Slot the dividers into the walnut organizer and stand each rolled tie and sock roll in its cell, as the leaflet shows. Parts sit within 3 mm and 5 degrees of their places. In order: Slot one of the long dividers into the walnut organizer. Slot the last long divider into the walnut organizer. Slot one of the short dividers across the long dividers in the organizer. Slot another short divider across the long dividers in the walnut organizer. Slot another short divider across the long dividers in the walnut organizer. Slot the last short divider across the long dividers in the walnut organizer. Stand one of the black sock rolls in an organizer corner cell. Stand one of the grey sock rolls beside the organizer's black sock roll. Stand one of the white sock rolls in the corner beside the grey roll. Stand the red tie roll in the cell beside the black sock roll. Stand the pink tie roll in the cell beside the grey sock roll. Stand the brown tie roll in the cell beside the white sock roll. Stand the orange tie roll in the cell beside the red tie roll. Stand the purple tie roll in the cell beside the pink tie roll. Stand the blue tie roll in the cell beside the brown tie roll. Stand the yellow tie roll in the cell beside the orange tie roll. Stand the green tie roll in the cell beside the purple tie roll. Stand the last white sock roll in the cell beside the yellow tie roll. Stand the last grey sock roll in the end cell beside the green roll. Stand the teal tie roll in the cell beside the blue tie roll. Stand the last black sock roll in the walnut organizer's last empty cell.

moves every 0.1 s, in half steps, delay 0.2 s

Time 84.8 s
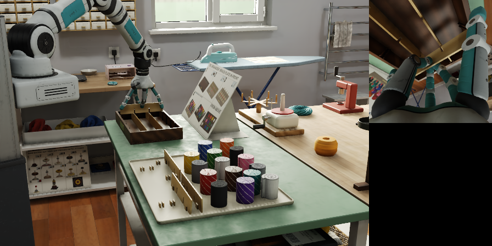C516 R451626754494599509470490595000t500493645i600468640m505506647r494507647l411471646e417500678

Rt497524481
R498498497t497524481
R498498497502500499500t497524482
Rt497524482r514486488
R499500498t497524482
R499502498t497524482
R499502498t497524481
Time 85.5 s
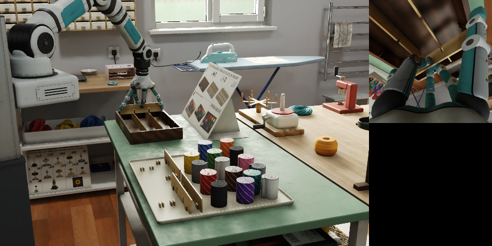C516 R450627754494599509470490595000t500493645i600468640m505506647r494507647l411471646e417499678

R500502497t497524481
R500502497t497524481m482473472
R500502497t497524481
R500502497t496524481
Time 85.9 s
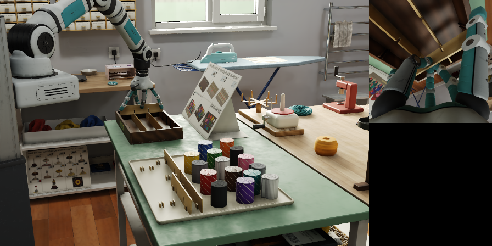C516 R450628754494599509470490595000t500493645i600468640m505507647r494507648l411471646e417500679

R500504497t496524482
Rt496524482
R500496497t496524482
Rt496524481r513486488
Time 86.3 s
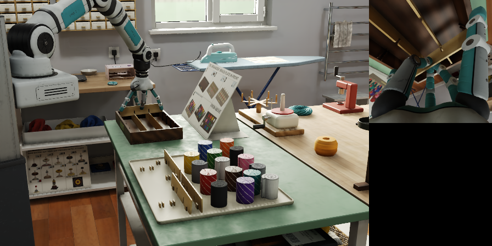C516 R450629754494599509470490595000t500494645i600468640m505507647r494507648l411471646e417501679

Rt496524481m482472472
Rt496524481
Rt496524481
Rt496524481
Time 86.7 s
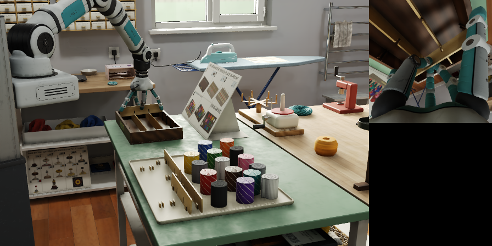C516 R450628754494599509470490595000t500494645i600468640m505507647r494507648l411471646e417500679

Rt496524481
R498498497t496524481
Rt496524481
Rt496524481
R499498498500500503500t496524481
R499498498498500504500t496524481
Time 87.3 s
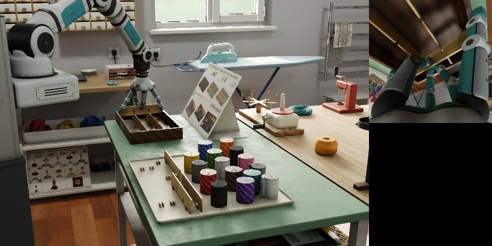C516 R450629754494599509470490595000t500494645i600468640m505507647r494507648l411471646e417500679

R500498497498500504500t496524481
R500500497500500503500t496524481m482472471
R500500497501500504500t496524481
Rt496524481
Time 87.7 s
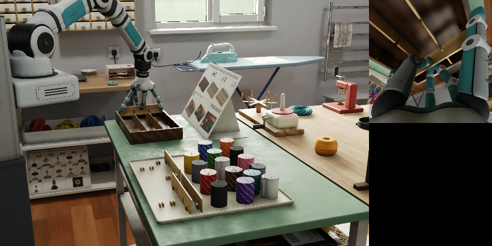C516 R450629754492599508470490595000t500494645i600468640m505507647r494507648l411471646e417501679

R499498498t496524481
Rt496524481r514487488
Rt496524481
Rt496524481
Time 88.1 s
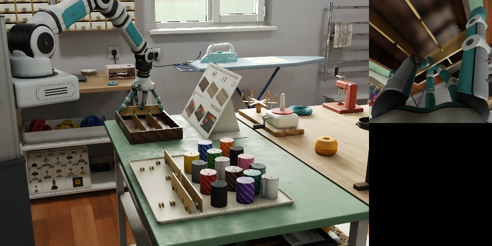C516 R450629754490599508471489595000t500494645i600468640m505507647r494507648l411471646e418502679

Rt496524481
Rt496524481
Rt496524482r514487489
Rt496524482m482471471
R500498497t496524482
R502498496t497523484m486474477r517479480
Rt497523483
R500498497502500499500t496523482m484473474r518481480
R499500496500500497500t496524482r517481481
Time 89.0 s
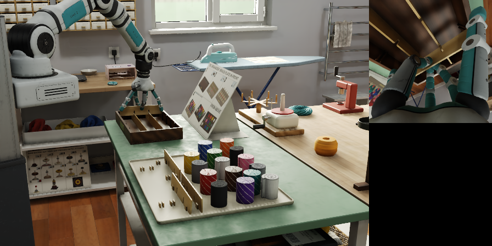C516 R450629754490599508470490595000t500493645i600468640m505506647r494507648l411471646e418502679

R498500497t496524482
R499500498500500497500t496524482
R498502497t496523482
R498500497502500499500t496523482
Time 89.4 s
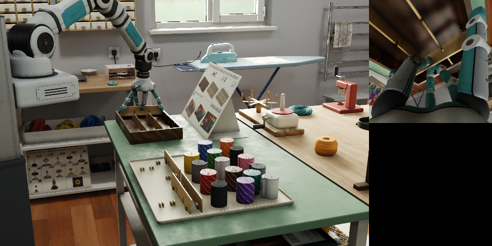C516 R450629754492599508470490595000t500493645i600468640m505506647r494507647l411471646e418502679

Rt496523482
Rt496523482
Rt496523482r518481481
Rt496523483
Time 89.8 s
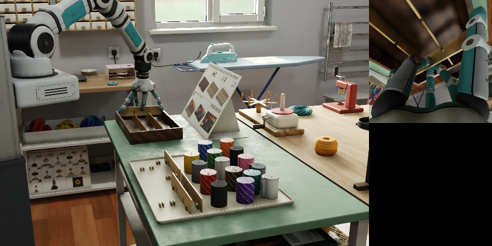C516 R450630754493599509470489595000t500493645i600468640m505506647r494507647l411471646e418502679

Rt496523483
Rt496523483
Rt496523483m484472475
Rt496523483
R500498497t496523483
R503498498t496523482m485472474
R502498496500498497500t496523483
Rt496523483
R499496498502500496500t496523483
R498498497502500496500t496523483r518480480
R498498497502500496500t496523483
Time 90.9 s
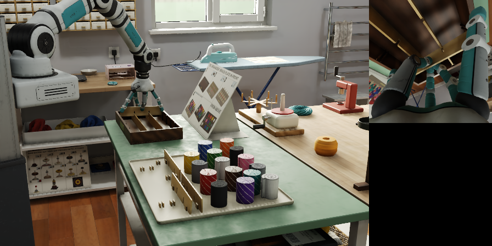C516 R451630754493599509470490595000t500493645i600468640m505506647r494507647l411471646e418502679

R498498497502500496500t496523483
Rt496523483
R500496497t496523483
Rt496523483
